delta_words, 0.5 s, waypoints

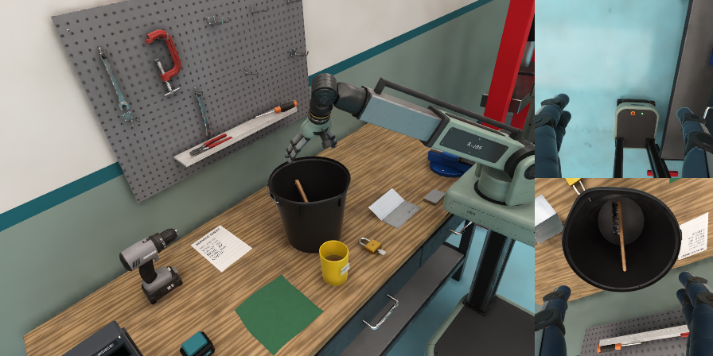R 61 521 894, -14 91 39, -95 -1 -32, 126, tips 0 -75 146, 12 74 146, -12 74 147. L 369 681 169, 0 100 0, -65 0 76, 126, tips 0 75 145, 12 -74 147, -12 -74 147. Camera 917, -8 56 83, 99 15 0

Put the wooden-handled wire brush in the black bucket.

done
